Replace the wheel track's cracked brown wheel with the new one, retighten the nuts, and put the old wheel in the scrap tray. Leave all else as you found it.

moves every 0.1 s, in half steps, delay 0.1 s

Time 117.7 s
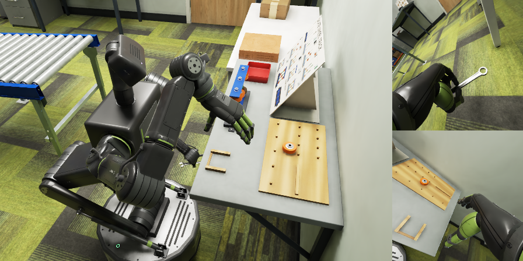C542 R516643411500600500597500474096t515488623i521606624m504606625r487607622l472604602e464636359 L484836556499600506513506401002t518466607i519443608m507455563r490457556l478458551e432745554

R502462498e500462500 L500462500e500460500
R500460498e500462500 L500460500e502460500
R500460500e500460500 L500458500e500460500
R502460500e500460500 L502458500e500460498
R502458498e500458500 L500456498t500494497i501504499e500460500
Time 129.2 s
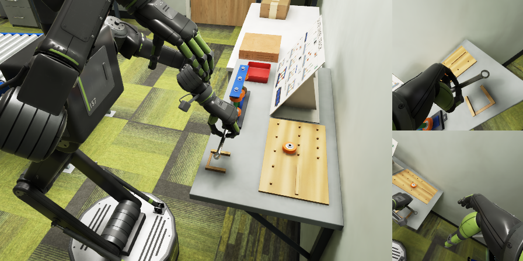C542 R489580388500600500597500474096t515488623i521606624m504606625r487607622l472604602e436571336 L517672433506600498406506534002t518465607i518443608m507455563r490457556l478458551e489652515

L496576499
L496556499i501505497
L498532502
L498510502
hold
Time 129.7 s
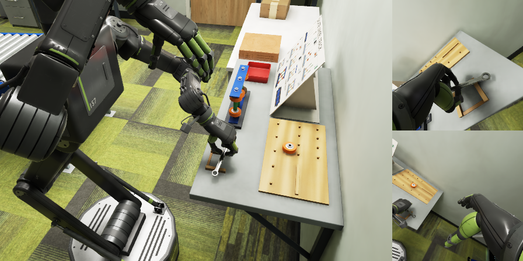C542 R489580388500600500597500474096t515488623i521606624m504606625r487607622l472604602e436571336 L517690432506600498406506534002t517465606i518442610m507455563r490457556l478458551e483659517

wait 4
L498496502
hold
hold
L498498500498498500500
L500510502491492503500t501496498i501505496
L500522502485486505500
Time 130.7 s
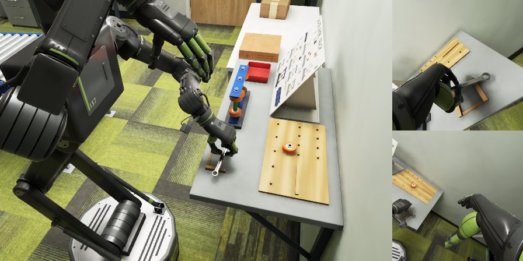C542 R489580388500600500597500474096t515488623i521606624m504606625r487607622l472604602e436571336 L516691432506600497406506533002t517465606i518442609m507455563r490457556l478458551e483659518

L499524504487486504500
L497522504494488501500
L498520502504492499500
L498516500511498498500
L498506500509500497500
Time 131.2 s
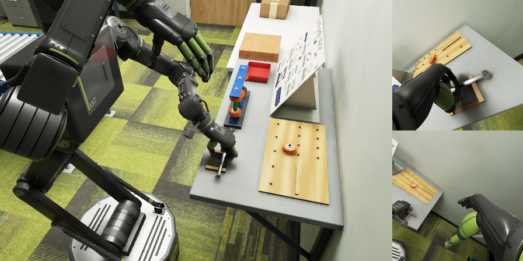C542 R489580388500600500597500474096t515488623i521606624m504606625r487607622l472604602e436571336 L516698433504600493403506523002t518465606i518443608m507455563r490457556l478458551e479664518

L500502502t500496498i500503499
Lt500499500i500501500
Lt500501500i500499500
Lt500502500i500498500
hold
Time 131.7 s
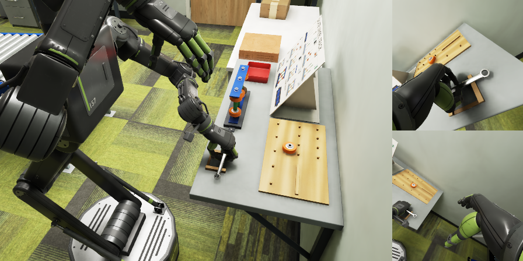C542 R488580388500600500597500474096t515488623i521606624m504606625r487607622l472604602e436571336 L517698433505600495403506523003t518466606i518442608m507455563r490457556l478458551e479664517

hold
Lt500499500
Lt500499500i500499500m500500501r500500501l500500501
Lt500505500i499493500m500501503r500501502
Lt500506500m500501506r500503503l501503503
Lm500500506r500502506l501501503
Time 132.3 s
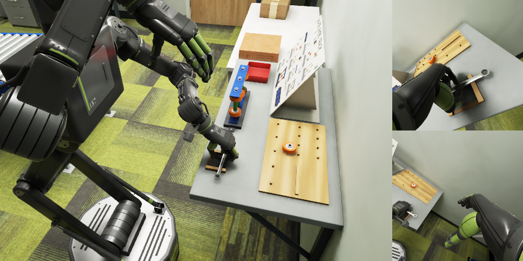C542 R489580388500600500597500474096t515488623i521606624m504606625r487607622l472604602e436571336 L517698433505600495403506523006t518467606i518439608m507455564r490458557l478458552e479664517

Lm500500506r500501504l501502506
Lm500501505r500500503
Lr500500502l500501504
L498492500m500501502r500500502
L498472500504504499500t499500500r500500502
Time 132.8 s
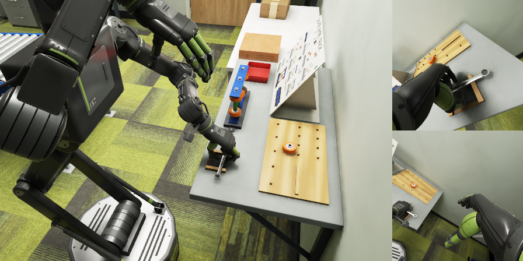C542 R489580388500600500597500474096t515488623i521606624m504606625r487607622l472604602e436571336 L517698433505600495403506523012t518472606i517434608m507457573r490460563l478461558e479664517

L498450500507512497500r500500502
L498454500506544499500r500500502l501500501
L500466500506576503500
L500472500503590505500
L500472500503594505500
